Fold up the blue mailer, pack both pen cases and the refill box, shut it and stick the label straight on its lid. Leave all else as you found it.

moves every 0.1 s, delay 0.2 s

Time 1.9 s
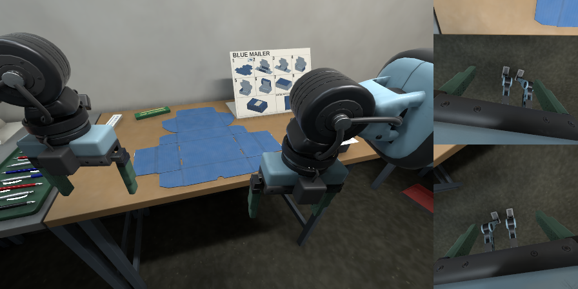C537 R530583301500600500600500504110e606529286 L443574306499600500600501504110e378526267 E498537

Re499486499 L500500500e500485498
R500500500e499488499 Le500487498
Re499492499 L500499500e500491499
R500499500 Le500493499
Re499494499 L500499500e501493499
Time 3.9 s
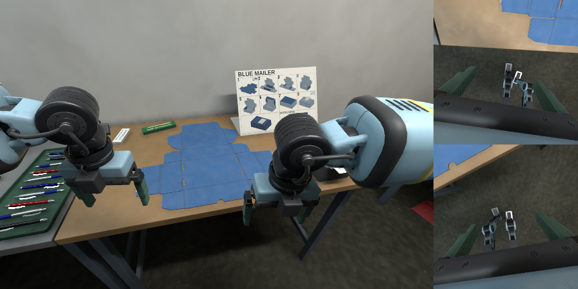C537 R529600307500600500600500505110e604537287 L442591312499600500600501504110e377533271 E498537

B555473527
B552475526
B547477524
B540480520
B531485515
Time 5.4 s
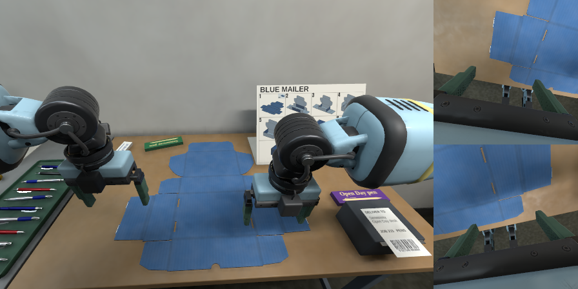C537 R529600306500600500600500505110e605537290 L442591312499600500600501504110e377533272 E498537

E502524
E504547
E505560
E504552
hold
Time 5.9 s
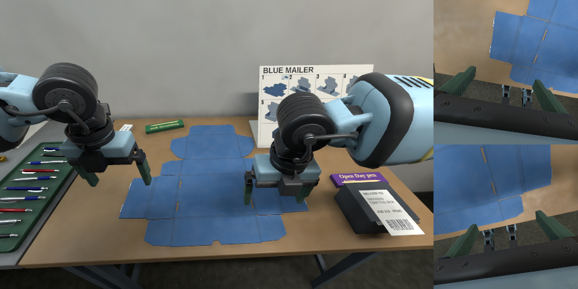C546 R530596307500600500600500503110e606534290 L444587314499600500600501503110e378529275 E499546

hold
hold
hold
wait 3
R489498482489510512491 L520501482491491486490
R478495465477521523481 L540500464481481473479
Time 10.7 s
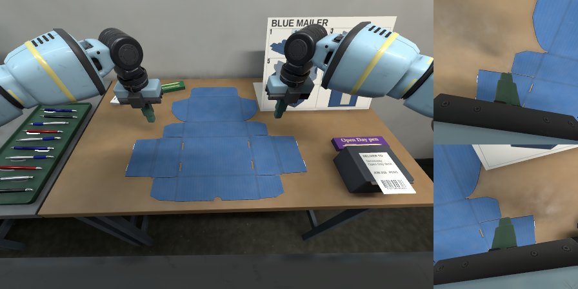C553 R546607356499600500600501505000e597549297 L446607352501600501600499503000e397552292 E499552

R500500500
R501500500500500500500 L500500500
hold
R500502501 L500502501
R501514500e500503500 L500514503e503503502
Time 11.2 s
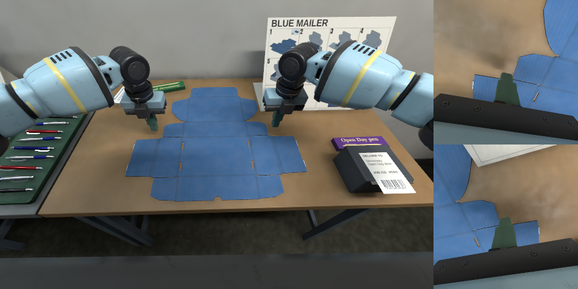C553 R546614356500600500600500504000e596552297 L446614352500600500600500504000e398555293 E499552

R502526500 L500526505
R502524500 L500525504
R501515500 L500515502
R500498500 L500503500500500500510
L500503501499500500505
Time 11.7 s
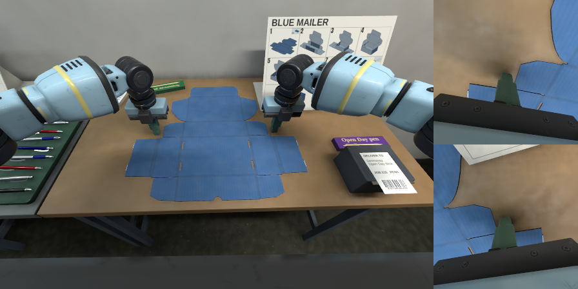C553 R547621356500600500600500504000e595555297 L446620354500600500600500504000e399557293 E499552

hold
hold
hold
R500501500 L500503500501500500500
R500503500 L500505500
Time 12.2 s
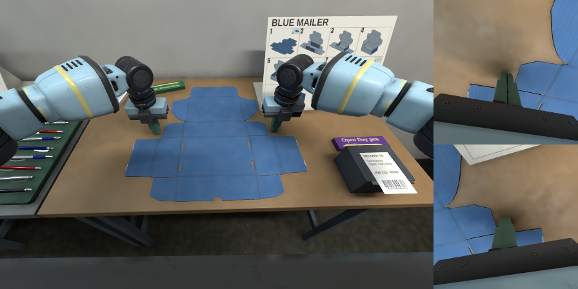C553 R547621356500600500600500504000e596555297 L446621354500600499600500504000e400557293 E499552

R501505500 L500507500
R501505501 L500509500500500500500
hold
hold
R493504500 L508506501
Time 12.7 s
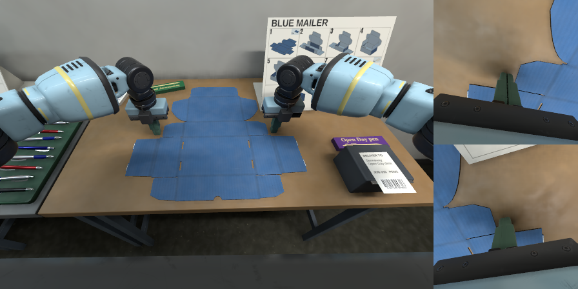C553 R547622357500600500600500504000e595555297 L446621354500600501600500504000e400558294 E499552

R487501500 L514503501
R488497500 L513499501
R495493501 L506494500
R495489500 L505490500
R494489499 L505489500
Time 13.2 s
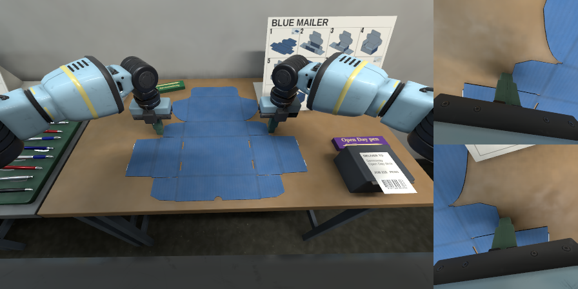C553 R544621356501600500600499504000e594555298 L448621354499600500600501505000e402558294 E499552

R493489500 L506489500
R493489500 L508489500
R491489500 L509489500
R490490499 L510490500
R488491499 L512490500
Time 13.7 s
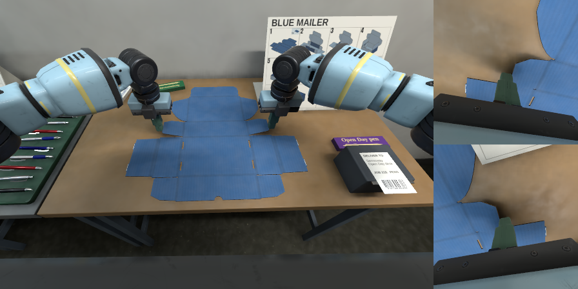C553 R543616356501600500600499504000e594553298 L449616354499600500600501505000e402555294 E499552

R487492499e494493503 L514491500
R485495499 L516494500
R483498499 L517497500
R480501499 L520501500
R477505499 L524504500
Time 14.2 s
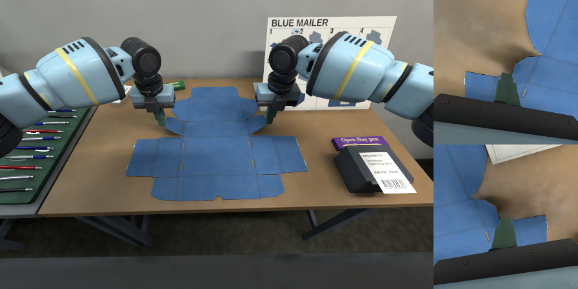C553 R540610356501600500600499503000e591549299 L453610355499600501600501505000e404553296 E499552

R479503501 L524503501e516499506
R478498500 L523498501e517496506
R476498499 L524499500e518499505
R475501499 L524502501e519501505
R475507499 L525508501
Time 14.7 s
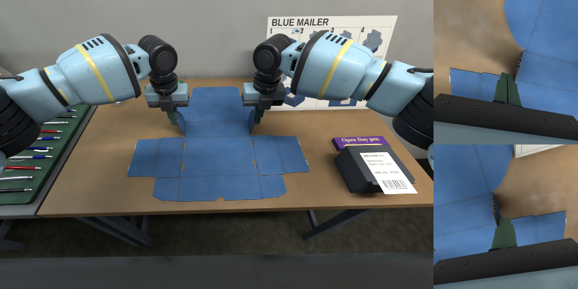C553 R528610355500600500600500504000e584550301 L464609354500600500600500504000e412552298 E499552

R477513500 L524513501
R481516500 L519516501
R487518499 L513517500
R493515499 L507515500
R496511500 L504512500
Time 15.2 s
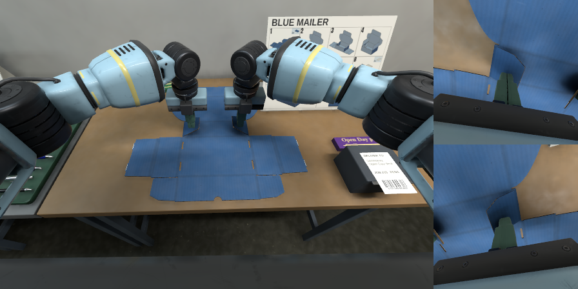C553 R515615355500600500600500504000e572554303 L477615355500600501600500504000e424556301 E499552

R498507500 L501507500
hold
hold
R508488501e508490500 L492489500
R516474501 L484475500
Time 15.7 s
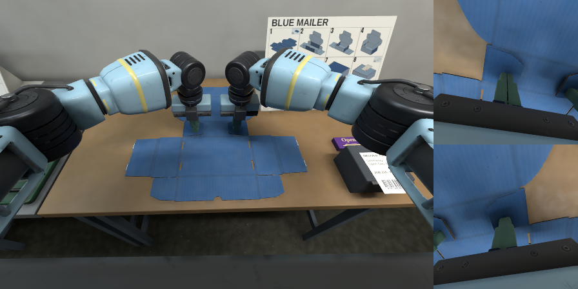C553 R514619355500600500600500504000e571555304 L479618355500600501600500504000e425557301 E499552

R519466501 L481467500
R519468499 L481469498e483482498
R522470501 L479470499
R523475498 L479474496500500500518
R516484483 L491482480
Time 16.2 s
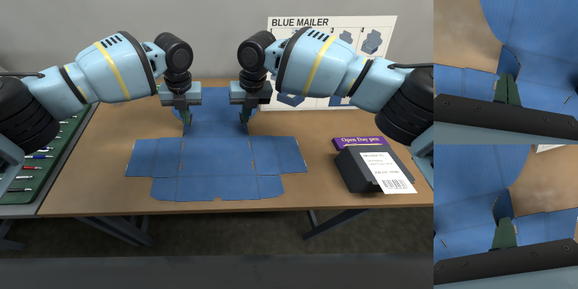C553 R521606355500600500600500504000e579548303 L471606355500600501600500504000e417551300 E499552

R507492468 L507490465500500500540
R504496461e526495491 L519500467
R504497460 L525508477499500500534e510502504
R502498461 L529513486
R500499461500500500500 L531515491499500500531
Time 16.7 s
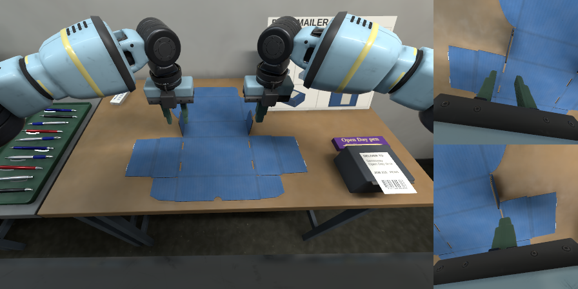C553 R529598344500600501600500504000e592544299 L470598343500600502600500504040e408548298 E499552

R496503461501500500500 L531519492
R493506462502500500500 L528520493500500500513
R491508463502500500500 L520527497
R489509463502500500500 L511532501
R489509464503500500500e499501501 L504529502e506512499
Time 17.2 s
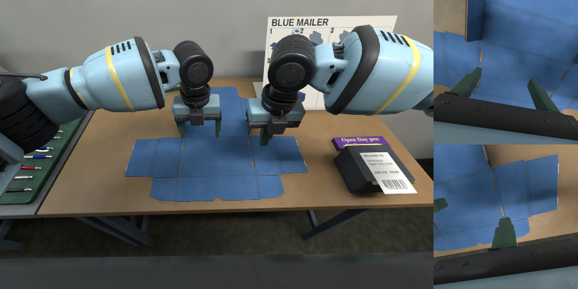C553 R528598322500600503600500504000e601544294 L486607337500600500600500504090e419552300 E499552

R489509464503500500500e496500502 L500522502
R489509463503500500500e493503504 L500516501
R490509466502500500500e491505505 L500513500
R494505480 L500509500
hold
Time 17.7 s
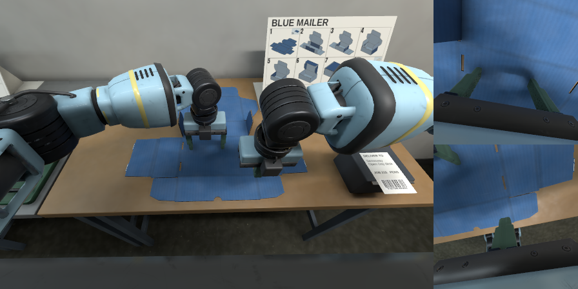C553 R522603301500600509600500504000e600545295 L489620338500600500600500504090e423559300 E499552

R500501501
hold
R500500501
hold
R500500502
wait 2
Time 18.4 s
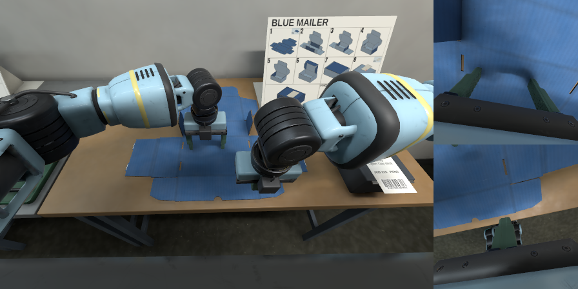C553 R521605296500599510600500504000e598546296 L489620339500600501600500504090e423559301 E499552

hold
R491506491503500500500 L501509492
R483512481506500500500 L501509485
R480514477507500500500 L500510480
R480513476507500500500 L500510478
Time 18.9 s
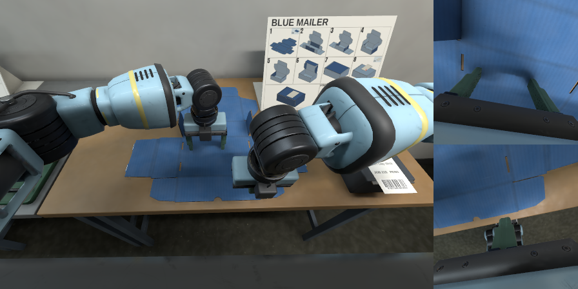C553 R518606293500599513600500504000e596547297 L489620337500600501600500504090e423559300 E499552

R480513476507500500500 L500510477
R481513478506500501500 L500510479
R489508487504500501500 L500510485
R497502496
hold
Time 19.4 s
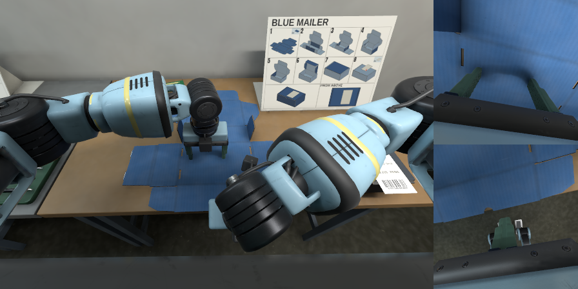C553 R508613281499597525600500504000e578553303 L490620328500600501600500504089e419559299 E499552

hold
R501515505500499500500 L500511497
R502528508e505512497 L500512498
R502526506 L500513499499499500500
R501517503 L500514499
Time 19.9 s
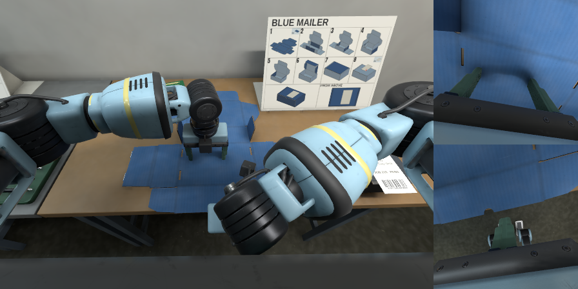C553 R508618282499597526600500505000e577555303 L490620328500600501600500504089e419560300 E499552

R501510501
L500515499
hold
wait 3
R500500502
hold
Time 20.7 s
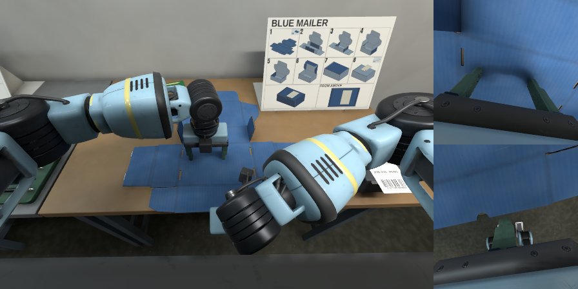C553 R508625283498597526600500505000e578560302 L490621328500600501600500504089e419560300 E499552

hold
R500500509
R500500515
R500496511
R500490507
R499486508500500505500
R498484510500500510500
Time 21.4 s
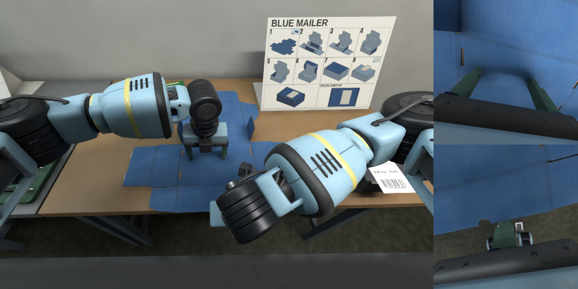C553 R508624286499597525600500505000e579559302 L490621329500600501600500504089e419560300 E499552

R497482513500500514500
R496481516500500517500e538494488 L500515499
R496482520500500519500e540496484
R496484524499500519500
R498487527498500518500
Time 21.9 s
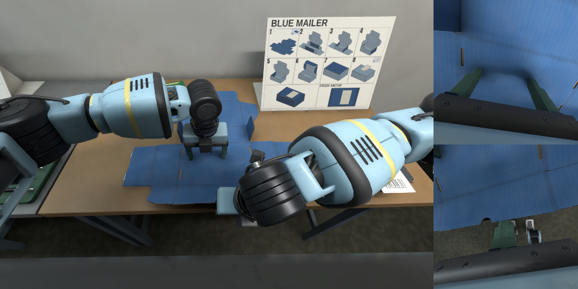C553 R507615289480595523598519505000e592556299 L490621329500600502600500505089e419560300 E499552

R500490529499500516500
R501493531499500514500
R500495533499500512500
R500501533499500507500e509501494
R500507531500501503500e498499501
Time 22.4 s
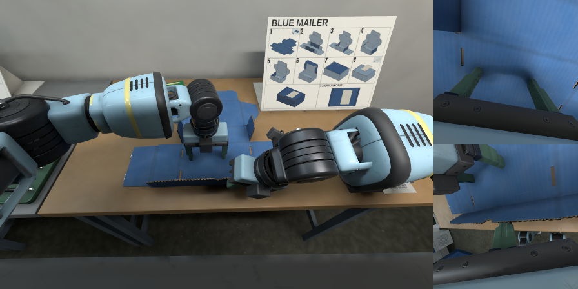C553 R506608301451585520587549505000e610557289 L490620329500600502600500505089e419560300 E499552

R499514527e495504503
R499519523
R500519517
R500520514
R500521513
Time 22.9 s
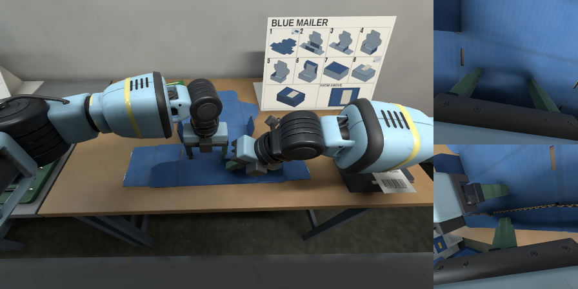C553 R505612314445582519583555504000e611559288 L490620329500600502600500505089e419560300 E499552

R500520512
R500519511
hold
hold
hold
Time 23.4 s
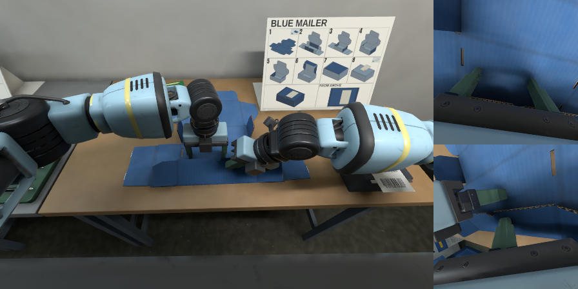C552 R505614316444581519583556505000e611560288 L490621330500600502600500505089e419560301 E499552

hold
hold
hold
hold
R502507505
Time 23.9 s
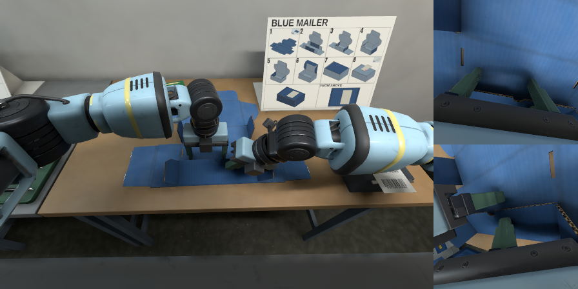C552 R505616317445581519583555505000e610561288 L490620329500600502600500505089e419560300 E499552

R508498499500500497500
R516488492500501495500
R524484484499501492500
R526485479498499489500
R528488476496498486500e508477496
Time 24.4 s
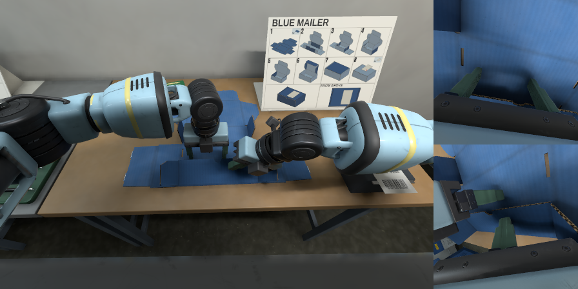C553 R510612313449584520586551504000e614557286 L490620328500600501600500505089e420560300 E499552

R530492475494498484500e506478497
R534498479493498481500e503481499
R539504485491498479500e499485501
R542509491490498478500e497489502
R540511498490498479500e497492503
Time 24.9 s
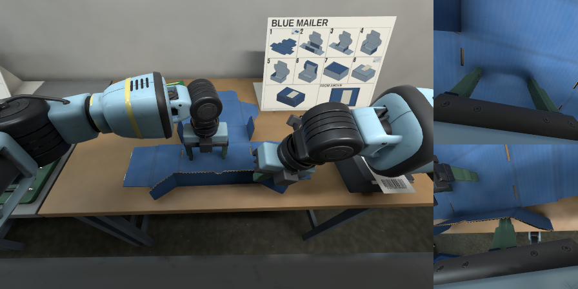C553 R525607302472595513596528505000e617548284 L490621329500600501600500505089e419560300 E499552

R525507510493499488500
R508503521497500498500
R498502527499500504500
R492503529500500507500
R484505528500500509500
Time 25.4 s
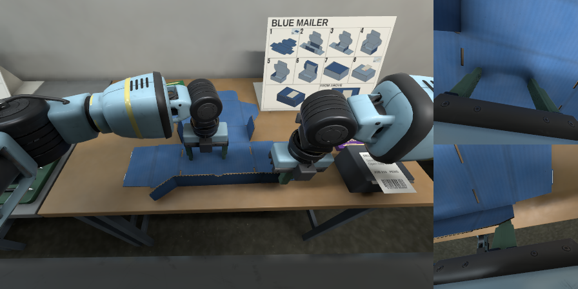C553 R540610306496600500600504505000e616545285 L490620329500600501600500505089e419560300 E499552

R477507524500500509500
R473511517500500508500
R469516512500500508500e485511511
R470516504500500507500e485509510
R475512496
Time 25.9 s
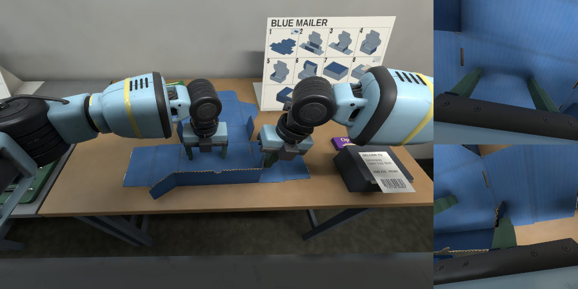C553 R531612317482598499598518505000e612549289 L490620329500600502600500505089e419560300 E499552

R480508491
R484505488500500501500
R489503488
R494501490
R498501495
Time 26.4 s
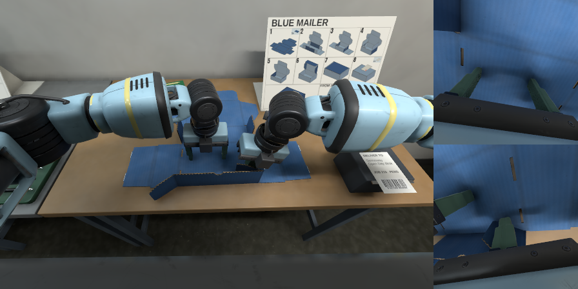C553 R518618313476597499597524505000e605553293 L490620329500600501600500505089e419560300 E499552

hold
hold
R500501501
R501498502500500499500
R506485508500500496500
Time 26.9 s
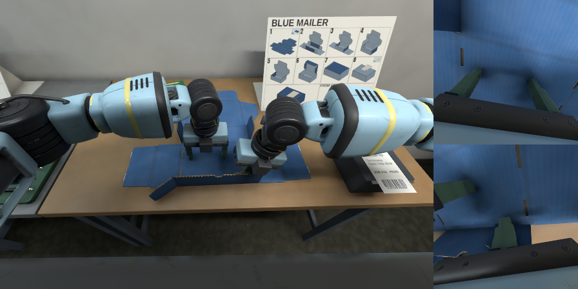C553 R516618310476597499597524505000e604553293 L490620329500600501600500505089e419560300 E499552

R511471514500500493500
R516464516500500490500
R519463516500498488510e494469503
R518467518500491488500
R515474521501484490525
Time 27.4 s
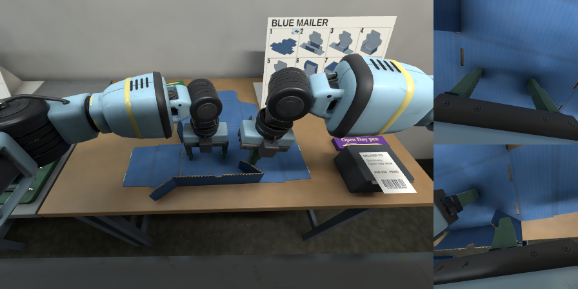C553 R522605316488599500599512505000e603546294 L490620329500600501600500505089e419560300 E499552

R508487523501476494500
R502496525501469498523
R500501526500466500500
R500501525500466500522e490501505
R500502525500467500500e489499505
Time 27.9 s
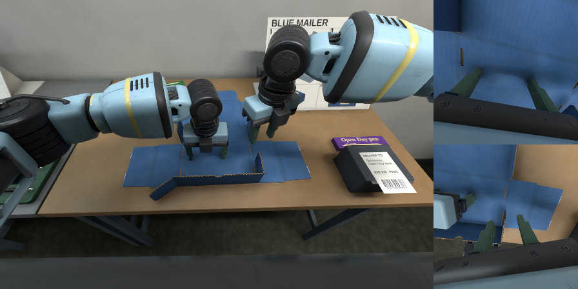C553 R527595327500600500589500546047e598538296 L490621329500600501600500505089e419560300 E499552

R499501525501467500522
R499501525501466500500
R499501525500466500523
R500502525500466500500
R500504524501467500513
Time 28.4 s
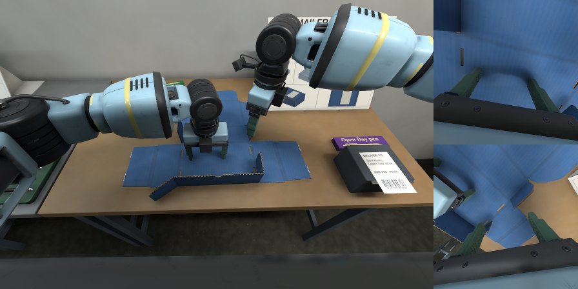C553 R526595340500600500543500590090e592539299 L490620329500600501600500505089e419560300 E499552

R500516520501474500500e489505504
R500528514500482500500
R500522508500490500500
hold
hold
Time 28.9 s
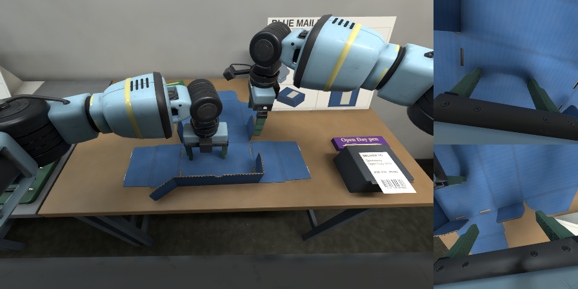C553 R526604350500600499495501600110e585544301 L490621329500600501600500505089e419560300 E499552

hold
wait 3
R500502501
hold
hold
hold
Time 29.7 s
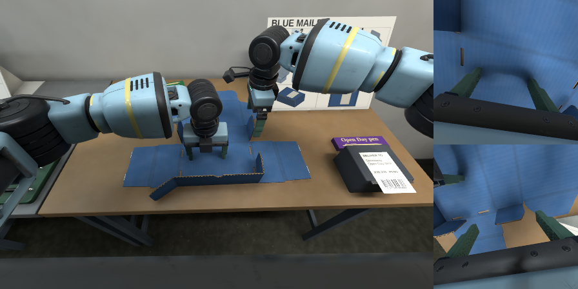C553 R526604350500600500495500600110e586544301 L490621329500600501600500505089e419560300 E499552

R499518504
R498533505
R498531501
R499519497
R500509492
R501502489
